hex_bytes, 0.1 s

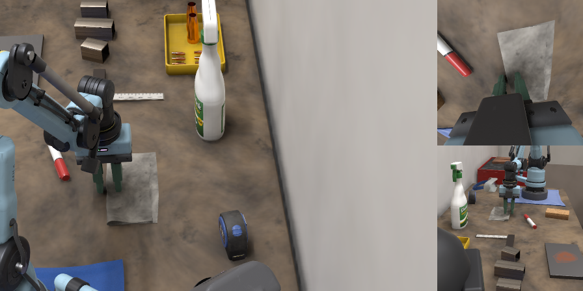R -191 952 898, 0 100 0, 100 0 10, 22. Camera 971, 1 69 72, 100 -1 0

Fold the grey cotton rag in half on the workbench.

7F87F77DE800800800B7D
